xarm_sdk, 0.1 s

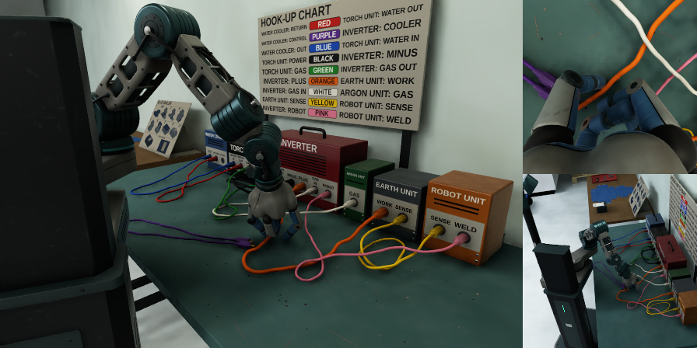R 45 -443 19, 31 -21 -93, -57 -82 0, 26, tips 0 -23 158, -12 0 129, 0 22 158, 24 0 97. Base. Camera -663 -192 391, 92 -28 -28, -30 -95 -2
arm.set_servo_cartesian([44.7, -443.0, 18.9, -179.9, -22.0, -34.7])
arm.set_gripper_position(135)
arm.move_thumb(0.0, -22.8, 157.7)
arm.move_index(-12.1, 0.0, 128.9)
arm.move_middle(0.0, 21.7, 157.6)
arm.move_ring(23.6, 0.0, 96.9)
base.move(0.0, 0.0, 0.0)

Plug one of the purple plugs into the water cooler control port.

arm.set_servo_cartesian([49.7, -437.0, 21.3, -179.8, -22.0, -34.7])
arm.set_gripper_position(138)
arm.move_thumb(0.0, -21.9, 157.4)
arm.move_index(-12.8, 0.0, 128.3)
arm.move_middle(0.0, 22.3, 157.7)
arm.move_ring(24.0, 0.0, 98.7)
